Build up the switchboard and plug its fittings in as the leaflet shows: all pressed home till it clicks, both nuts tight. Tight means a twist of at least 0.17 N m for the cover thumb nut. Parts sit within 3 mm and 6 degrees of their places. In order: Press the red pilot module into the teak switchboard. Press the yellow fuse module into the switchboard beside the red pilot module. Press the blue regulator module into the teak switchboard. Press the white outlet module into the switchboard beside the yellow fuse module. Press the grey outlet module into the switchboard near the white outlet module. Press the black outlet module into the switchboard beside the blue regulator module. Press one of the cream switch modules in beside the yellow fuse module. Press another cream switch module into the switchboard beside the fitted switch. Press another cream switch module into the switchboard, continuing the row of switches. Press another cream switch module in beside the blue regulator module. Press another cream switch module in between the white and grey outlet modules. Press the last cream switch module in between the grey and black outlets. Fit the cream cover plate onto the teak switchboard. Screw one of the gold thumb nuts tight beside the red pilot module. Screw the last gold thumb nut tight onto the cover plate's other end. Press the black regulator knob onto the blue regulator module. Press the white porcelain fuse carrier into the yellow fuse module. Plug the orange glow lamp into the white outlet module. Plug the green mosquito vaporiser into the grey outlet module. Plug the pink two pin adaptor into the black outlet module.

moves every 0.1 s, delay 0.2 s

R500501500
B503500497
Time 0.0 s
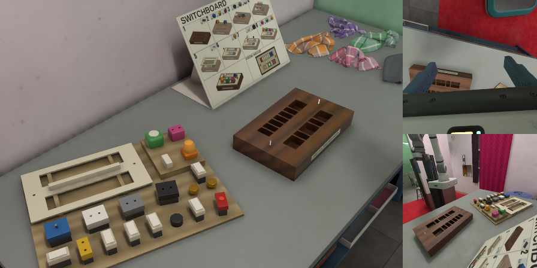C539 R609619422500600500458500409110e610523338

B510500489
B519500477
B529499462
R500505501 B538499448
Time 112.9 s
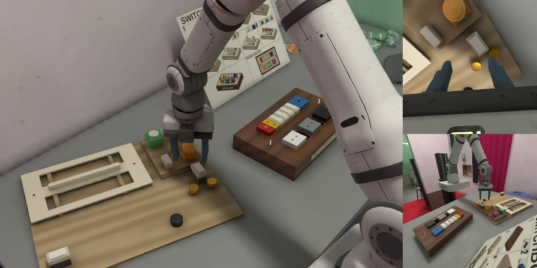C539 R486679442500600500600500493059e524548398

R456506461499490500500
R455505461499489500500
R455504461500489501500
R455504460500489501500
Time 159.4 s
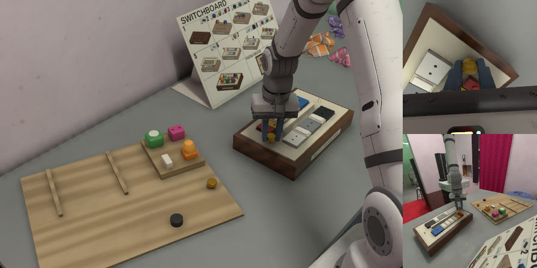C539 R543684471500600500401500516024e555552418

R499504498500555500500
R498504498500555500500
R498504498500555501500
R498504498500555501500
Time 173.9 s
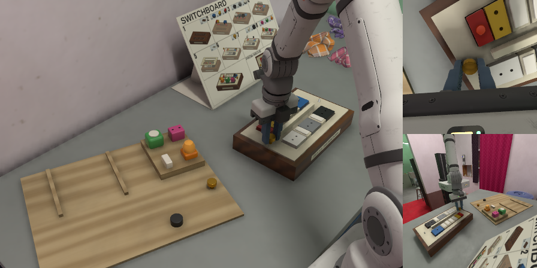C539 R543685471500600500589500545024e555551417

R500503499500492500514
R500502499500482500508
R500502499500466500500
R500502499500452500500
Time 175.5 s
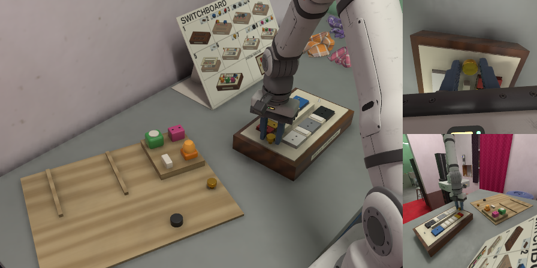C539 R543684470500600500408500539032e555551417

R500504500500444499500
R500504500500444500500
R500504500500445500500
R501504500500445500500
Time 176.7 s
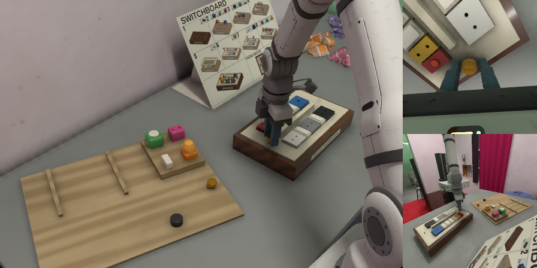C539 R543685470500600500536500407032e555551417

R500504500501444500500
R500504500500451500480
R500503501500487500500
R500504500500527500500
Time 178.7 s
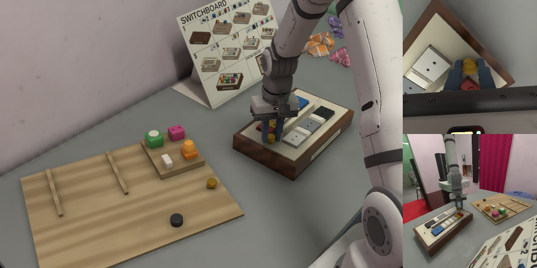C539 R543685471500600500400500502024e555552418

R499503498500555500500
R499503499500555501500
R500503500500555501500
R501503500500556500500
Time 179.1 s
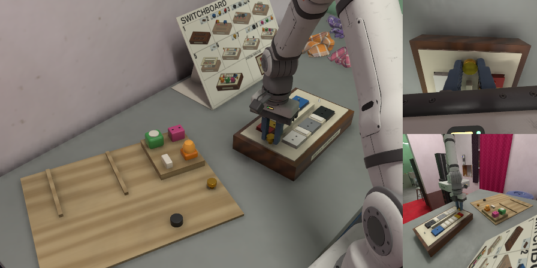C539 R543685470500600500422500563024e555552418

R501503500500556500500
R500503499500556500500
R500503500500556500500
R501504500500552500500
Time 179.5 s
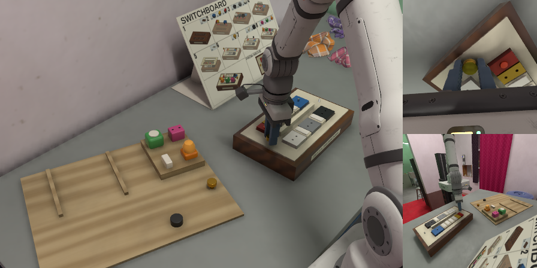C539 R543684471499600500497500600025e555551417

R501504499500534500500
R500504499500515500500
hold
hold
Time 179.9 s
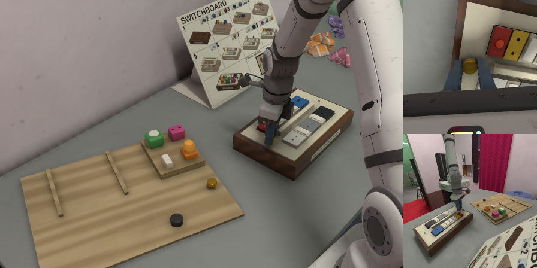C539 R543684471499600500544500590024e555551417

R500504499500517500500
R500504499500534500500
R500504500500543500500
R500504500500541500500
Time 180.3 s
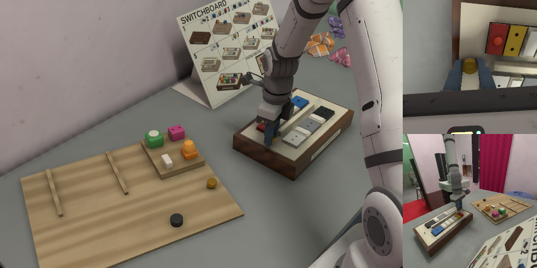C539 R543684471500600501558500582024e555551417

R500504500500528500500
hold
hold
hold
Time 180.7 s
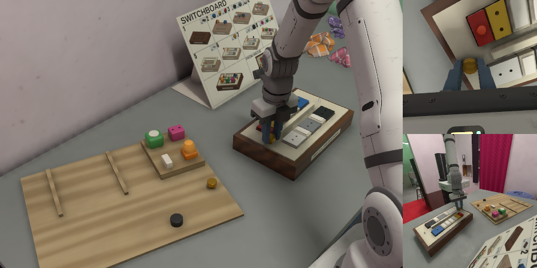C539 R543684471500600500588500548024e555551417

R500504500500500500515
R500504500500500500509
hold
hold
R500499500
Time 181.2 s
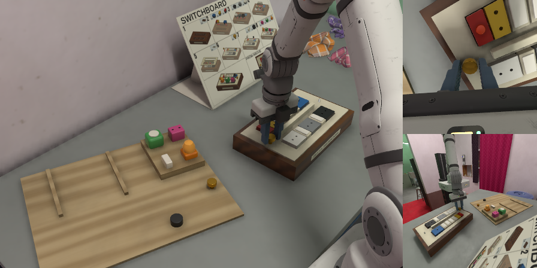C539 R543684471500600500588500547032e555551417

R500491500
R500487499500498500500
R499490498500493500500
R497495497500487500505
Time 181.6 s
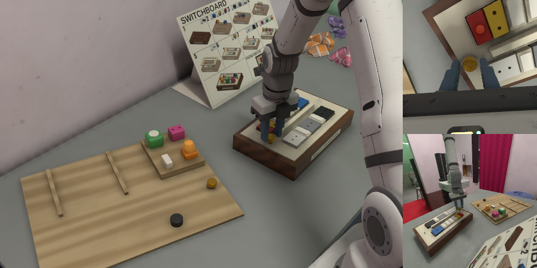C539 R543680471500600501588500548033e555549415

R494498497500483500500
R493499495500480500500
R494500495500480500500
R494500495500480500500
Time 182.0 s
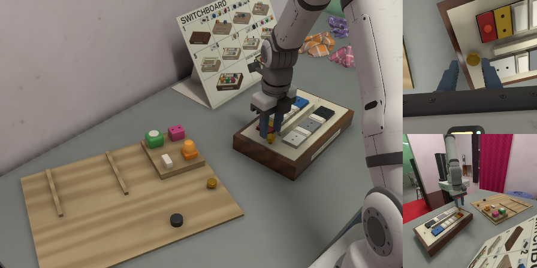C539 R541678469500600501575500566038e555547413

R493501495500480500500
R491502494500479500500
R491503494499480500500
R492504494499480500500
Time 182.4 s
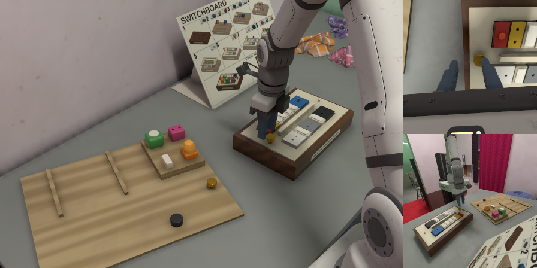C539 R538676467500600501553500585038e553546411

R493504495500480500500
R493503494500480500500
R493503494500480500500
R493504495500480500500
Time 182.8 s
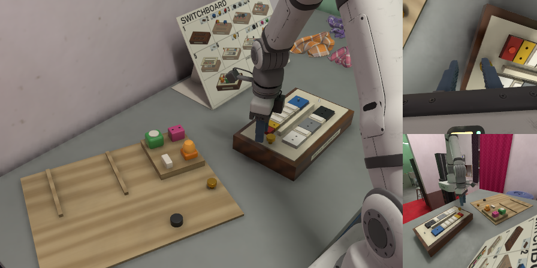C539 R535676465500600500531500595038e552545410

R493504495500480500500
R493503495500480500500
R492504494500480500500
R492505494500480500500
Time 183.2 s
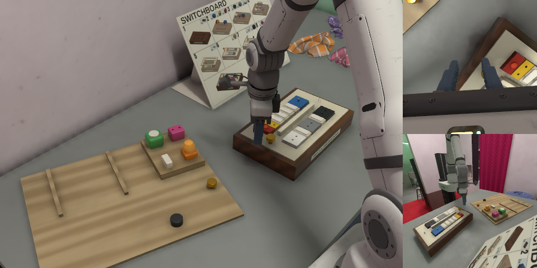C539 R532676463500600500503500600038e550545409

R492505495500480500500
R493504495500480500500
R493504495500480500500
R493505494500480500500
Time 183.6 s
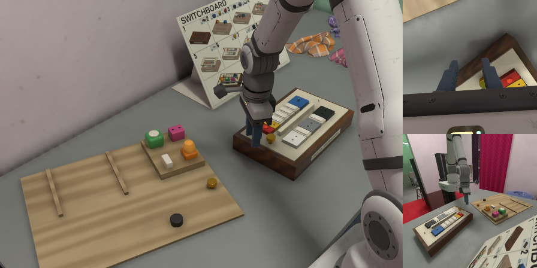C539 R529677461500600500475500597038e549545408

R492505494500480500500
R492505493500480500500
R493505494500480500500
R493505494500480500500
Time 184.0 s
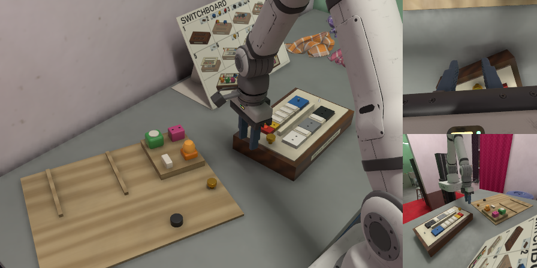C539 R526677458500600500449500586038e547544407

R492505495500480500500
R492504494500480500500
R492505494500479500500
R493505494500479500500
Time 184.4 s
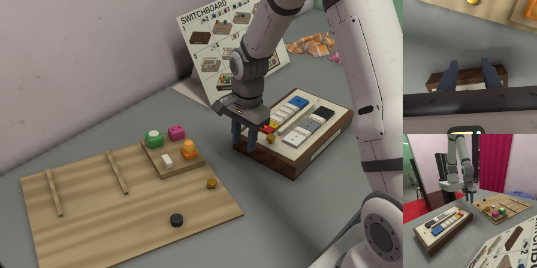C539 R523677456500600500427500568038e545544406

R493505494499480500500
R493504494499480500500
R492505494500480500500
R492505495500480500500
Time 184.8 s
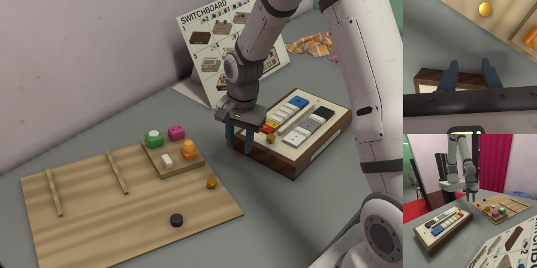C539 R520678453500600500410500544038e543544405

R493506495500480500500
R494506495500480500500
R493506494500480500500
R492505494500480500500
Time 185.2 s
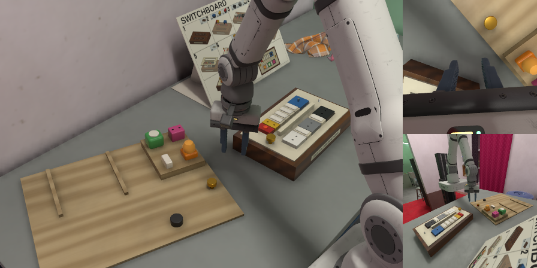C539 R517679451500600500401500514038e541544404

R493506495500480500500
R494506496500480500500
R494507495500480500500
R493506495500480500500
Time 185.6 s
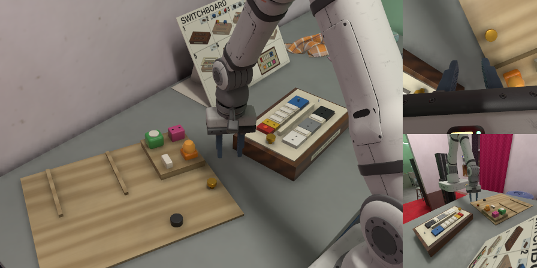C539 R514679449500600500401500489038e539544404

R492507494500480500500
R492507495500480500500
R493508495500480500500
R494507495500480500500
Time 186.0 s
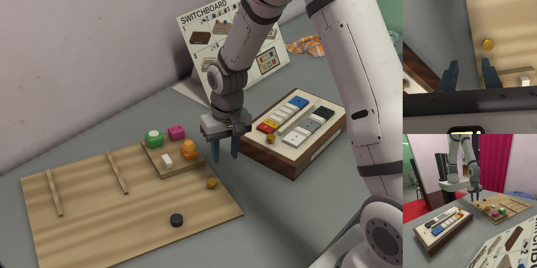C539 R511680447500600500408501461038e537545403

R494507495500480500500
R494508495500480500500
R494509495500480500500
R494509494499480500500
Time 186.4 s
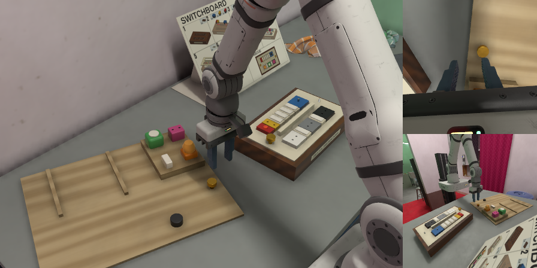C539 R509682445500600501425501434038e535546403

R494509495500480500500
R494509496500480500500
R495510496500480500500
R495511497500481500500
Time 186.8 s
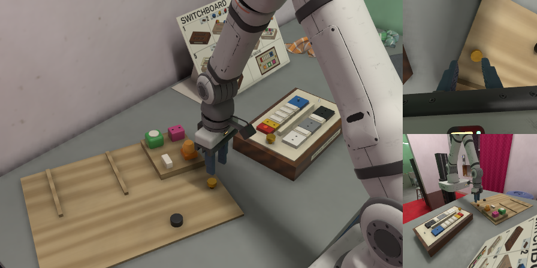C539 R506684443500600500446501416038e532547403

R496513497500483500500
R497511498500488500500
R498507499500494500500
hold
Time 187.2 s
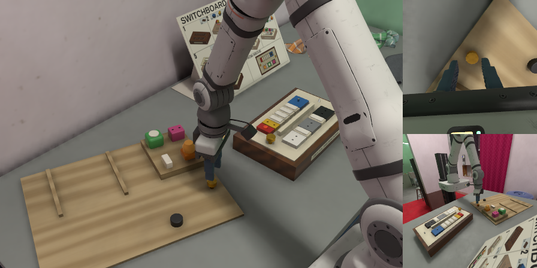C539 R505687442500600500467500406038e530549404

R500504500
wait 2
R500509499
R499513499
R499512499
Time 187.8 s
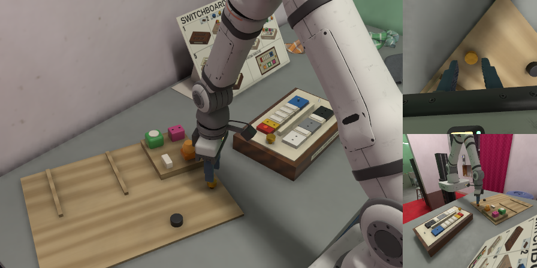C539 R504688442500600500469500405038e530550404

hold
hold
hold
hold
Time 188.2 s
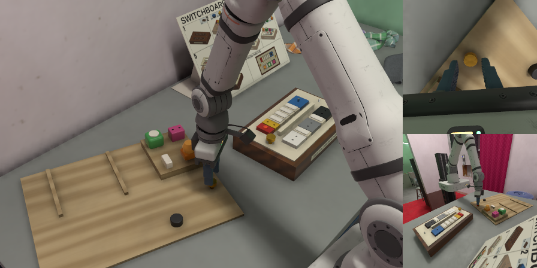C539 R504690442500600500468500405038e529551405

R501512500
R501519500500501500500
R500522500
R500518500
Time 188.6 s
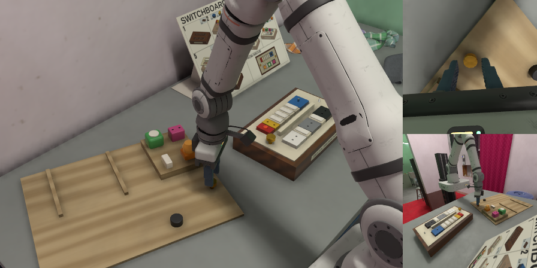C539 R504692441500600500468500405038e529551406

R500512499
hold
hold
R500503500500500500474
